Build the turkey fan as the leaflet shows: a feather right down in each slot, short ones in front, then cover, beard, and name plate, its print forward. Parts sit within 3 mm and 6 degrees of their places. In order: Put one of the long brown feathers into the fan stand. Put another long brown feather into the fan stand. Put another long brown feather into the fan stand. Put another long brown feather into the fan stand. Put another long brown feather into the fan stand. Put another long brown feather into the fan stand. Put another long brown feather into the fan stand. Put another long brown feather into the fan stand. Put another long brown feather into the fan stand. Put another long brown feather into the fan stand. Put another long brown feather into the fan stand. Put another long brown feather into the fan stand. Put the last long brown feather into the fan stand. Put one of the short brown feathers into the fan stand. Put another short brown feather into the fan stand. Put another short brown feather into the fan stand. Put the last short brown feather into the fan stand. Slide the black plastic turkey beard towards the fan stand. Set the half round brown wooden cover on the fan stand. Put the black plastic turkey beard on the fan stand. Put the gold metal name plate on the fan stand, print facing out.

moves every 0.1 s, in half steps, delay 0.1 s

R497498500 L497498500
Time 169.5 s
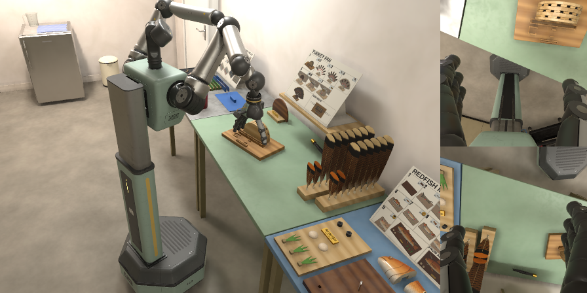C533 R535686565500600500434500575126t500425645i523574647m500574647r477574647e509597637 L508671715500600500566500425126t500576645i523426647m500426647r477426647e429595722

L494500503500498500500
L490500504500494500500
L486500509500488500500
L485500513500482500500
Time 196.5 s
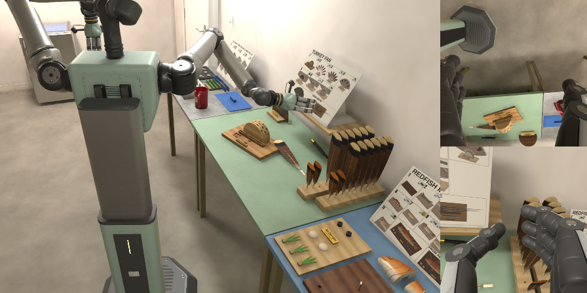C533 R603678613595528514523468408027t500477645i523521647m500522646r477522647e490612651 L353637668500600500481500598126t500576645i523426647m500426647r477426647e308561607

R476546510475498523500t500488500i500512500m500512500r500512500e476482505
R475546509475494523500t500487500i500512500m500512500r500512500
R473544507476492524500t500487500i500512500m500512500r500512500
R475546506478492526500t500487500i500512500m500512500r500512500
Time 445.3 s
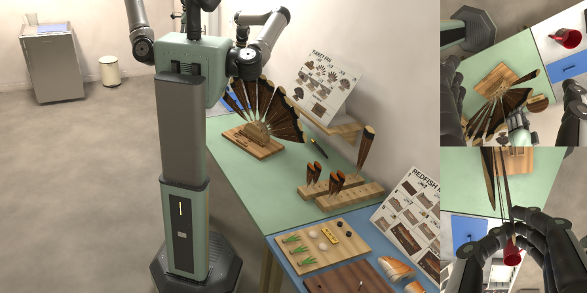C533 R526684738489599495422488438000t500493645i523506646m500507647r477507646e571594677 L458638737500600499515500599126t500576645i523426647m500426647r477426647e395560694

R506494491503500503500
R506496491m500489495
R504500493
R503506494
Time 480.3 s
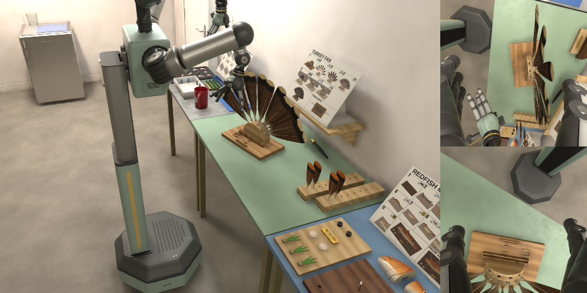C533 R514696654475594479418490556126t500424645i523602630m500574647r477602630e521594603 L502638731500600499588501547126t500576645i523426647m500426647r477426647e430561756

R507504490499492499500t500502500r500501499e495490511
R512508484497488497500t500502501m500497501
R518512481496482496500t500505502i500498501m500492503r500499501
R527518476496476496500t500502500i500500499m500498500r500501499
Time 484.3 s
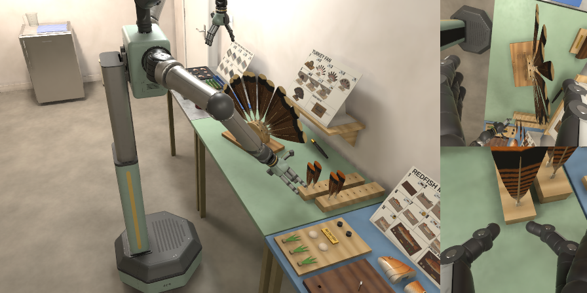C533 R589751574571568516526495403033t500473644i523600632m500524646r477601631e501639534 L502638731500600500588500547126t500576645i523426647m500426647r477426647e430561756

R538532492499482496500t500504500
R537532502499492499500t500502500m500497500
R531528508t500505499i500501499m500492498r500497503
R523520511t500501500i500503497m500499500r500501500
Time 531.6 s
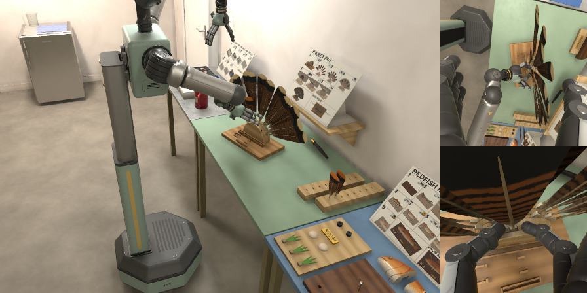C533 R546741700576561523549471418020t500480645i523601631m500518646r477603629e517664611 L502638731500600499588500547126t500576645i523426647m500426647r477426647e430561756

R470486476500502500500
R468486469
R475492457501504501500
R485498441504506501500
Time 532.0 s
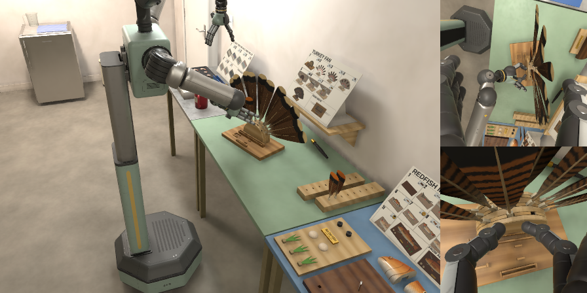C533 R540738696576561523548471417020t500480645i523601631m500518646r477603629e516667607 L502638731500600499588500547126t500576645i523426647m500426647r477426647e430561756

R492502428506508503500
R495504422506508503500
R500504419506508503500
R509504416506508503500
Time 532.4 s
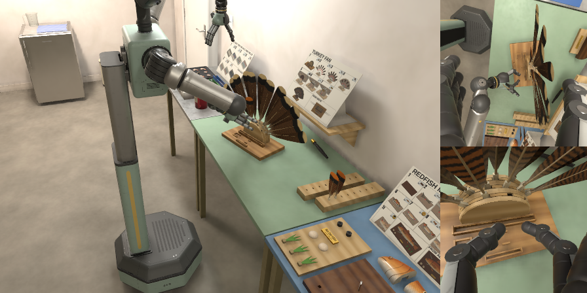C533 R538739682575562521545475414020t500480645i523601631m500518646r477603629e517667595 L502638731500600499588500547126t500576645i523426647m500426647r477426647e430561756

R517506419506506503500
R526508422504506504500e521436456
R534510427503506503500
R539512429503506503500
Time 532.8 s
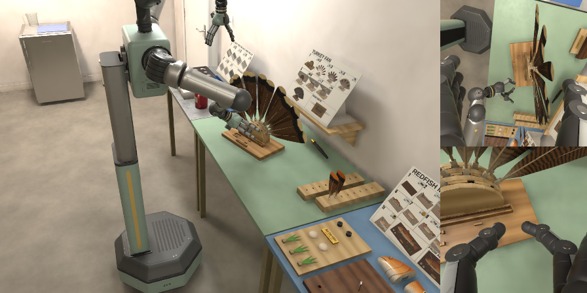C533 R542740665575563520541480411020t500480645i523601631m500518646r477603629e522656584 L502638731500600499588500547126t500576645i523426647m500426647r477426647e430561756

R541508429504506501500e514428480
R541508429503506503500
R543508427503504503500e505446474
R541508429503504503500e497466460
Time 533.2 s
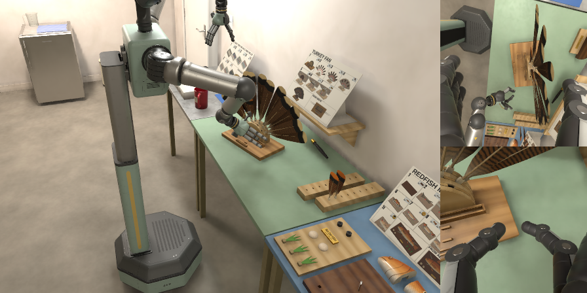C533 R551743649575564518537483409020t500480645i523601631m500518646r477603629e525641579 L502638731500600499588501547126t500576645i523426647m500426647r477426647e430560756

R541508429504504501500e488488444
R541510429504506501500e481502434
R541510432504504501500e475510428
R541508432504504501500e469514428
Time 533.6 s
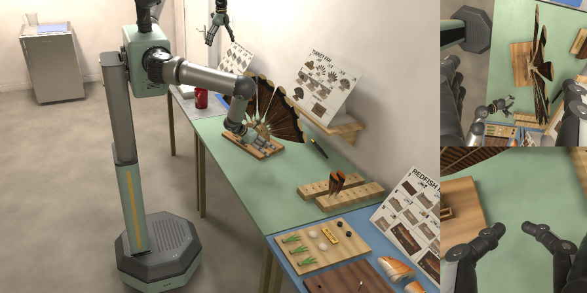C533 R562745632574565517533486407020t500480645i523601631m500518646r477603629e521637564 L502638731500600499588500547126t500576645i523426647m500426647r477426647e430561756

R541510429503504503500e465520430
R541508432504504501500e468514441
R540510430504506501500e468514447
R539508432504506501500
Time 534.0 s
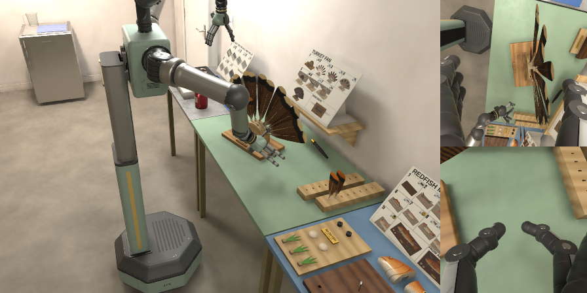C533 R570747619574565517531489406020t500480645i523601631m500518646r477603629e515640553 L502638731500600499588500547126t500576645i523426647m500426647r477426647e430561756

R539510429503504503500
R540510430503504503500e477508469
R540508433504504501500
R536508437504504501500
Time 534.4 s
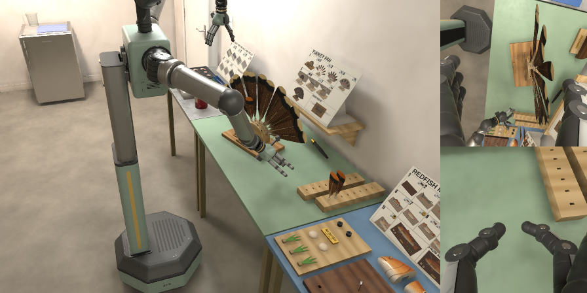C533 R581750602573566516527493404020t500480645i523601631m500518646r477603629e508641543 L502638731500600500588500547126t500576645i523426647m500426647r477426647e430561756

R530506446504504501500
R523504456501504501500
R519502466
R517502471501502501500
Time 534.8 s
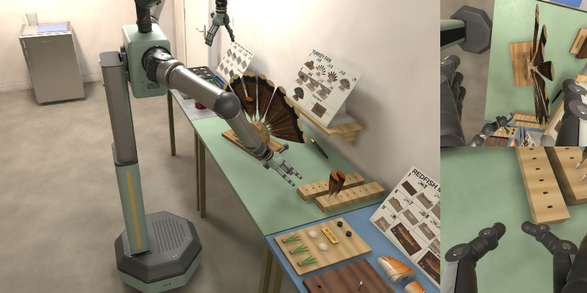C533 R587752591573567516525495403020t500480645i523601631m500518646r477603629e507642541 L502638731500600500588500547126t500576645i523426647m500426647r477426647e430561756

R512502479
R507498487500502500500
R500498494
R499498499
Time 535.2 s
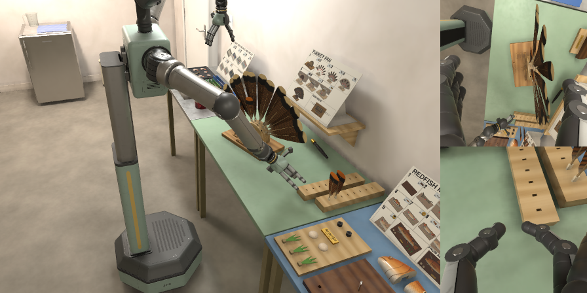C533 R590753586573567515524496403020t500480645i523601631m500518646r477603629e506642540 L502638731500600500588500547126t500576645i523426647m500426647r477426647e430561756

hold
hold
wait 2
R497496503
R496496504
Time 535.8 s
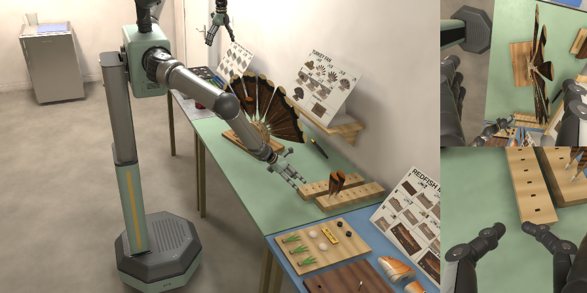C533 R590753586573567515524496403020t500480645i523601631m500518646r477603629e507642540 L502638731500600500588500547126t500576645i523426647m500426647r477426647e430561756

hold
hold
hold
B501497500
B502487500
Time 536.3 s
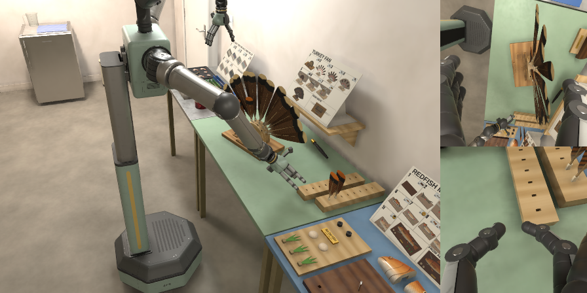C533 R590753586573567515524496403020t500480645i523600631m500518646r477603629e507642540 L502638731500600500588500547126t500576645i523426647m500426647r477426647e430561756

B505473500
B508461499
B509452499
B509448499
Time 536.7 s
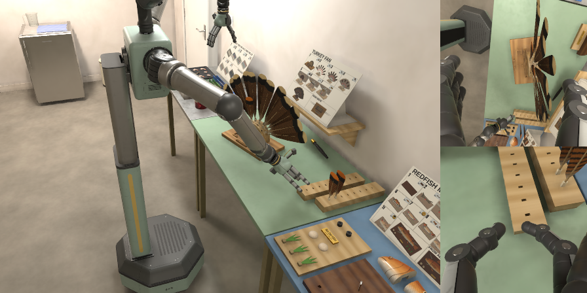C533 R594752579573567514523495403020t500480645i523600631m500518646r477603629e512642532 L506638724500600499588500547126t500576645i523426647m500426647r477426647e435561747

B510448499
B509453499
B507462499
B504475499
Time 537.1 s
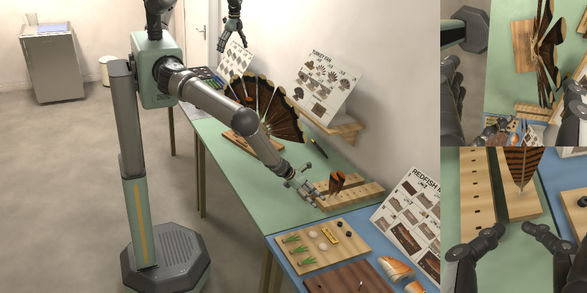C533 R607753554572567515523496403020t500480645i523601631m500518646r477603629e524642508 L520638699499600500588500547126t500576645i523426647m500426647r477426647e448561725

B502490500
hold
hold
hold
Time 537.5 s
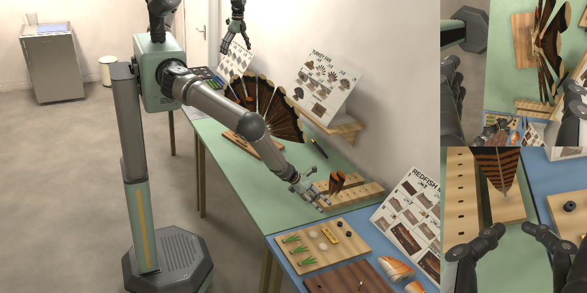C533 R609753551573567515523496403020t500480645i523601631m500518646r477603629e525642506 L521638696500600500588500547126t500576645i523426647m500426647r477426647e449561723

hold
hold
hold
hold
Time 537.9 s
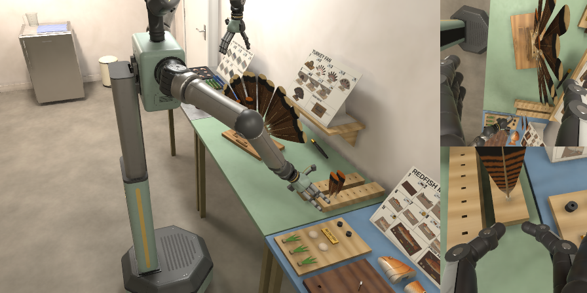C533 R609753552573567514523496403020t500480645i523601631m500518646r477603629e525642506 L521638697500600500588500547126t500576645i523426647m500426647r477426647e449561722

hold
hold
R500498503
R506502503t500501500i500502498
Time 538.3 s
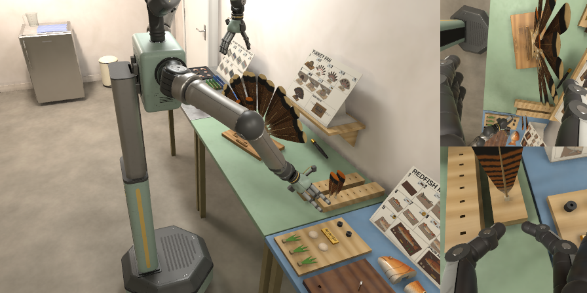C533 R609753552573567514523496403020t500480645i523601631m500518646r477603629e525642506 L521638697500600499588500547126t500576645i523426647m500426647r477426647e449561722

R511506505i500503497
R516508507
R520512511 L497500500
R523512514i500502498m500499500
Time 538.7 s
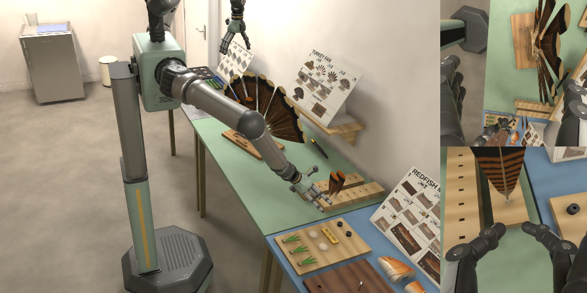C533 R612755553573567515523496403019t500481645i523600631m500518646r477603629e528644510 L521638696500600500588500547126t500576645i523426647m500426647r477426647e449561722

R530514515i500503497
R533518515i500502498
R533518515t500503499m500496499
R530516515501500499500t500501500m500499500
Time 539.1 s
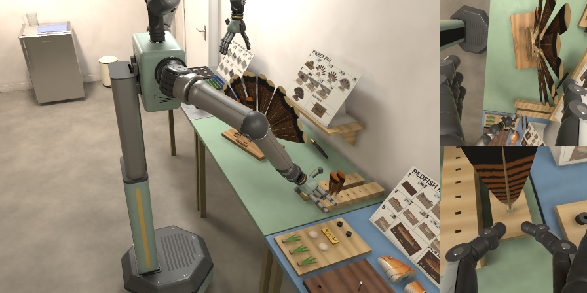C533 R618758555573567515523496403018t500481645i523600632m500517646r477603629e530647515 L521638696500600500588500547126t500576645i523426647m500426647r477426647e449561722

R527514512t500503499m500496499
R521512510t500500501i500504496m500501501
R517506508 L496498501
R511504508t500499500i500503497m500501500
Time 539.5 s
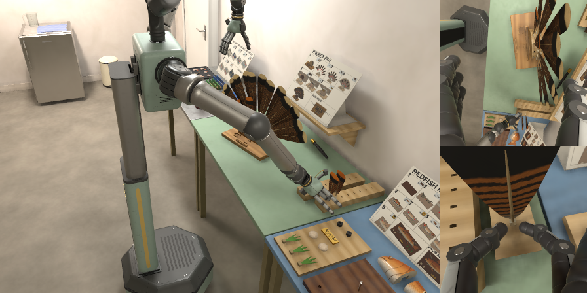C533 R625762558573567515523497403014t500483645i523600632m500515646r477603629e533653523 L521638696500600500588500547126t500576645i523426647m500426647r477426647e449561722

R509502506i500504496m500501500
R506500506
Ri500504496
R499498501
